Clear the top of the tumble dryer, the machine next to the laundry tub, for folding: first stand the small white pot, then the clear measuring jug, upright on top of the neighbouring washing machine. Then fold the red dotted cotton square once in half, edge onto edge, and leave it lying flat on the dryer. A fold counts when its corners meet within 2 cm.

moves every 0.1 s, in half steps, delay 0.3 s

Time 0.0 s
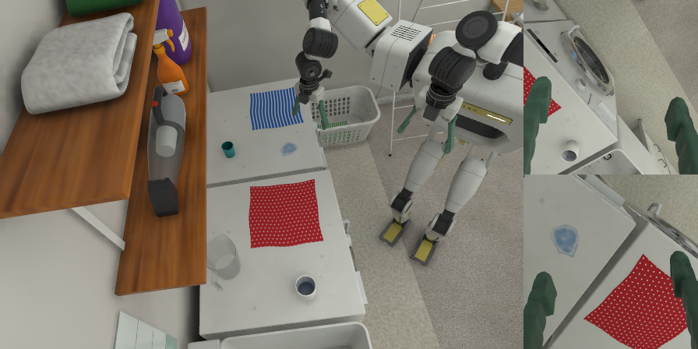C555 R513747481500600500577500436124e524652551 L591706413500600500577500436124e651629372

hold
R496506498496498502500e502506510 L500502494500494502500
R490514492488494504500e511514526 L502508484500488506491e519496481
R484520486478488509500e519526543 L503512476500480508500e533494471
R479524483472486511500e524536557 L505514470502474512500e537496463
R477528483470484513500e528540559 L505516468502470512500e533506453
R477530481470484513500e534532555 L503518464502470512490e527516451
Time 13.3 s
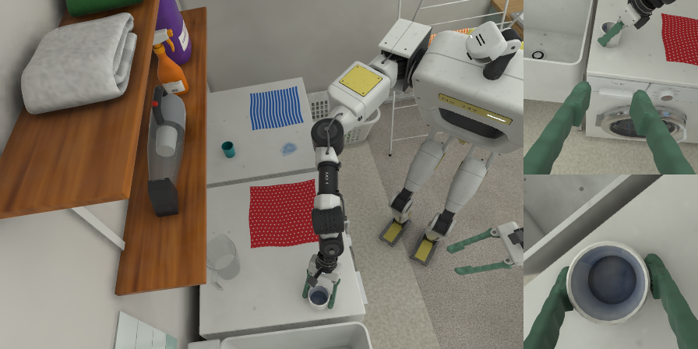C555 R506803327481588457409500541069e524717432 L599743335418558496495500600044e735697318

R500498500500500500490
R500490500
R500478500
R500462500
R500450500
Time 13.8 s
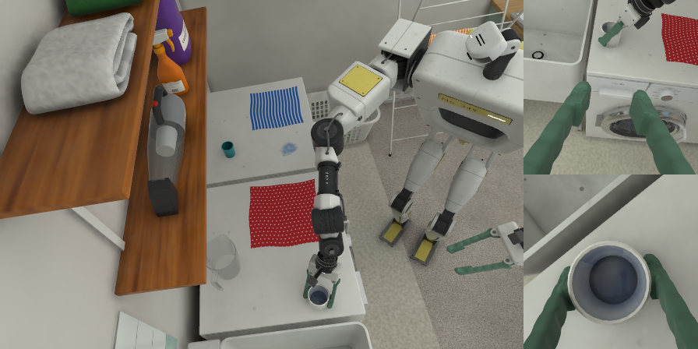C555 R506802327481588457409500541068e524717432 L599743335418558496495500600044e735697318

R498454500
R500470500
R500484500
hold
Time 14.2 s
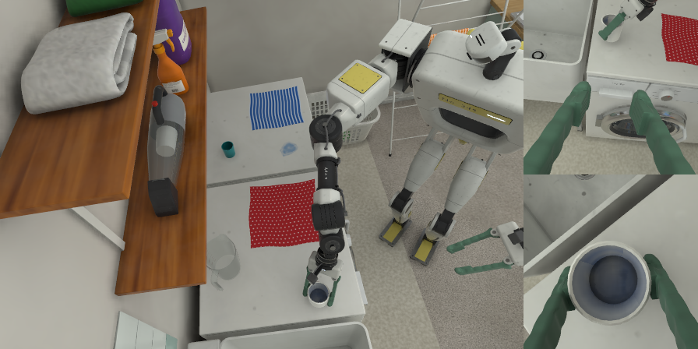C555 R506794327481588457409500541068e522714433 L599742335418558496495500600044e735697318

hold
hold
R498500512
R499500528
R500500554500498500500
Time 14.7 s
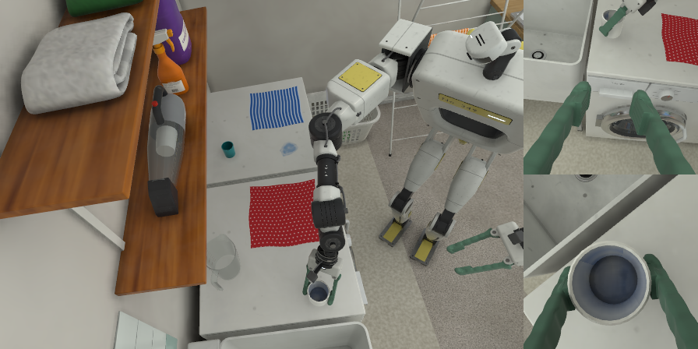C555 R506791327481588457409500541068e522711433 L599743335418558496495500600044e735697318

R500500576500496500500
R499498598500494500500
R499498610500494498500e435500602
R501500614500494498500
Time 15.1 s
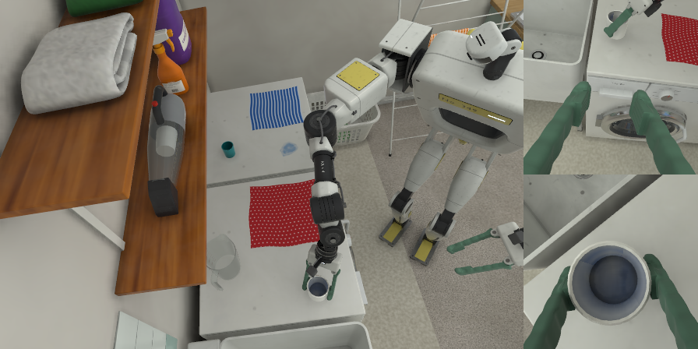C555 R506791333480588457409500541068e517712439 L599743335418558496495500600044e735697318

R501500616502494498500
R501500616502494498500
R499500614502494498500
R499502614502494500500
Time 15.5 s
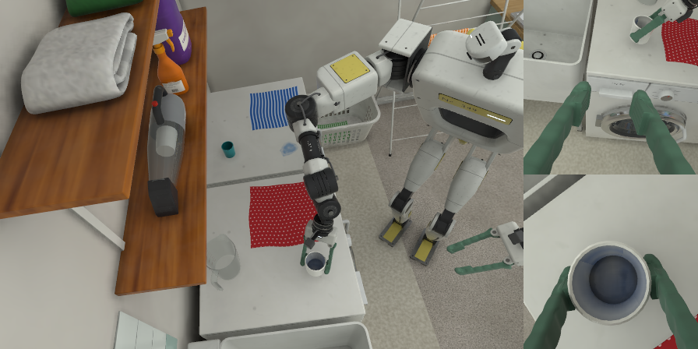C555 R506791355482588456407500538068e503713460 L599742335418558496495500600044e735697318

R499500616502494500500
R499500616502494498500e485492614
R499500616500494498500e493488616
R499500614500494500500
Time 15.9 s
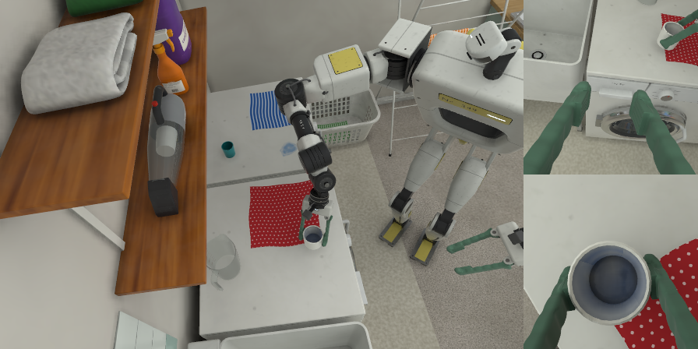C555 R506791380484588455406500534068e496714483 L599743335418558496495500600044e735697318

R501500614502494500500
R499498614502494498500
R499500616500494498500
R499500616500494500500
